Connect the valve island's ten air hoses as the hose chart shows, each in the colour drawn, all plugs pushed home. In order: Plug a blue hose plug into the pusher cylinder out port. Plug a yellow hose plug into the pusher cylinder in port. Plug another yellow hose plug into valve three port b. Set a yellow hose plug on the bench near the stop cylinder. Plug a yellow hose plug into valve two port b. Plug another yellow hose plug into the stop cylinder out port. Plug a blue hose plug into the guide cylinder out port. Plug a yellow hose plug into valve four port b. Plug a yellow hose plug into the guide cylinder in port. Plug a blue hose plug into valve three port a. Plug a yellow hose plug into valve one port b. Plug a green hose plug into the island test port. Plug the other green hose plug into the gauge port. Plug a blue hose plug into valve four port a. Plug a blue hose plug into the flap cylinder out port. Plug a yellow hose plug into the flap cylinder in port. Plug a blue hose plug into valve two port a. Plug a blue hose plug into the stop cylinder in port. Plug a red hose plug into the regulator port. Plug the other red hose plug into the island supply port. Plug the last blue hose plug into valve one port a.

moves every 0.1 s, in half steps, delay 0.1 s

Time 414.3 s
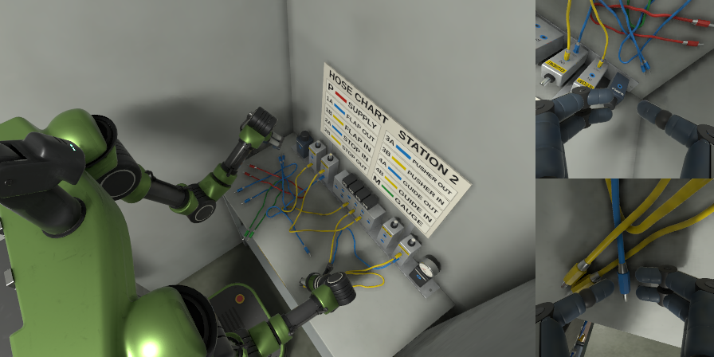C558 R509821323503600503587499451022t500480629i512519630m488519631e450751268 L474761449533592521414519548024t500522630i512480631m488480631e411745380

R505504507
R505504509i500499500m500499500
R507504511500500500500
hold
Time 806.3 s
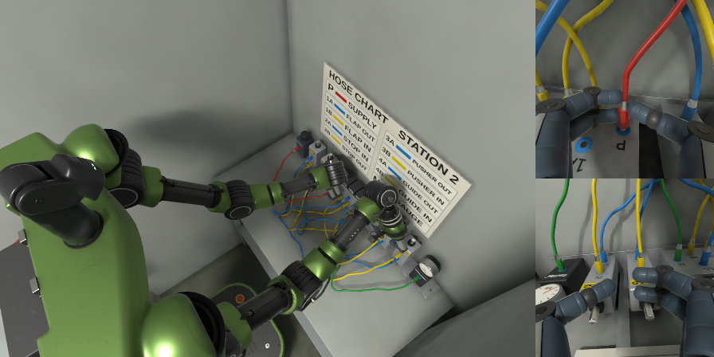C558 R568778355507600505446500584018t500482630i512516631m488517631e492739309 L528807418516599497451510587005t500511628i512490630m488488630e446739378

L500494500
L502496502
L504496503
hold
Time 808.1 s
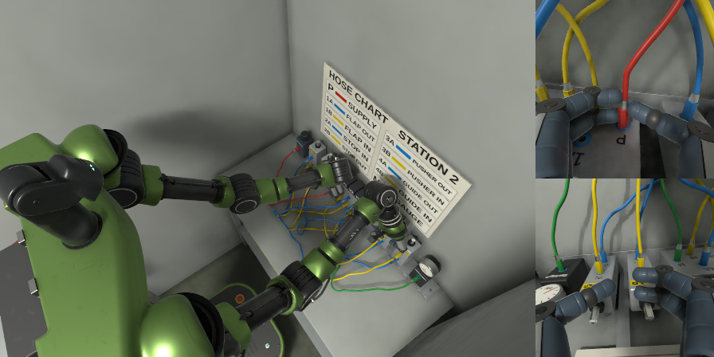C558 R568778355507600505446500584018t500482630i512516631m488517631e492739309 L530806419512599495450510586005t500511628i512490630m488488630e451733380

L498496498
L496496497
hold
hold
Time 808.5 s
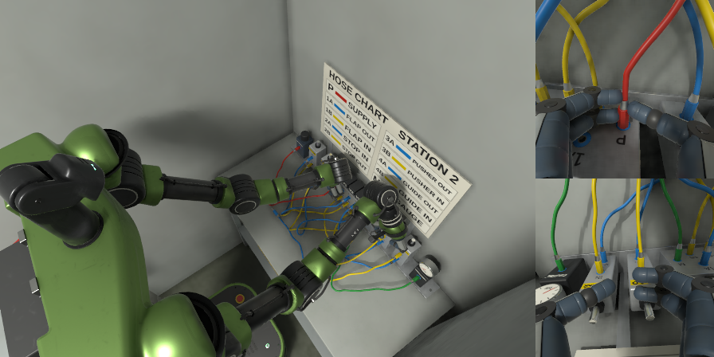C558 R568778355507600505446500584018t500482630i512516631m488517631e492739309 L530806419512599495450510586005t500511628i512490630m488488630e450734380

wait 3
Lt500486490i500511493m500512493
L498496498t500493496i500505497m500506497
Lt500502501i500497500m500498500
Lt500506501i500494500m500496500
Lt500506501i500494500m500496500
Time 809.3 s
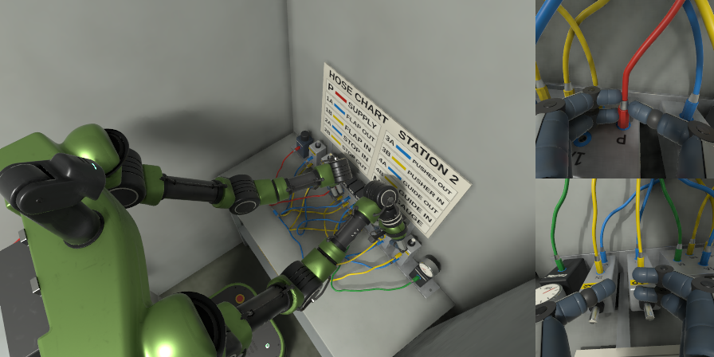C558 R568778355507600505446500584018t500482630i512516631m488517631e492739309 L530806419512599495450510586007t500512628i512489631m488488630e450735380

Lt500505501m500496500
Lt500502500i500499500m500498500
Lt500500501
Lt500499500m500501500
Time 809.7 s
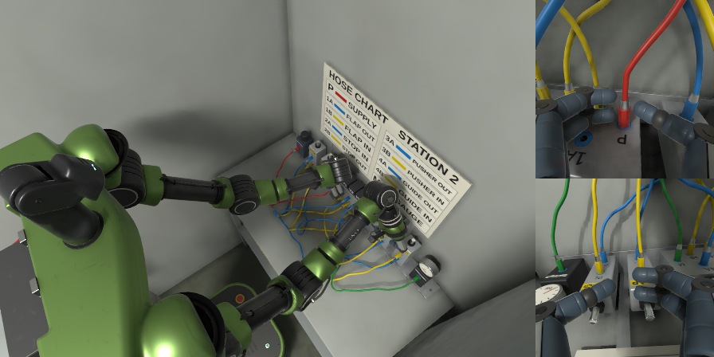C558 R568778355507600505446500584018t500482630i512516631m488517631e492739309 L530806419512599495450510586017t500518630i512484630m488484630e450735380

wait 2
L492486497
L485474494502500498500
L479462493501500496500
L475458491503500494500
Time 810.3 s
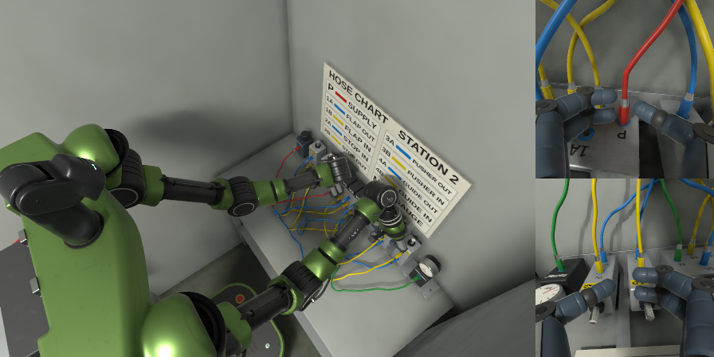C558 R568778355507600505446500584018t500482630i512516631m488517631e492739309 L529803419513599496450510586016t500517629i512484630m488484630e448736379

L481468494
hold
hold
L498498500
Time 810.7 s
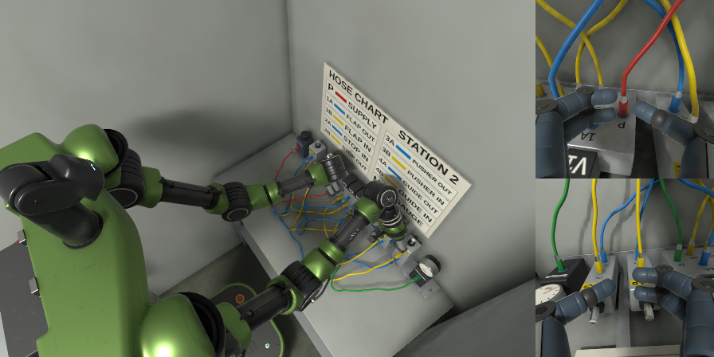C558 R568778355507600505446500584018t500482630i512516631m488517631e492739309 L526799418515599497451510586016t500517629i512484630m488484630e443741377

hold
hold
R498490498e502488504 L496490499e506486503
R498476498e502474504 L498476498e506472503
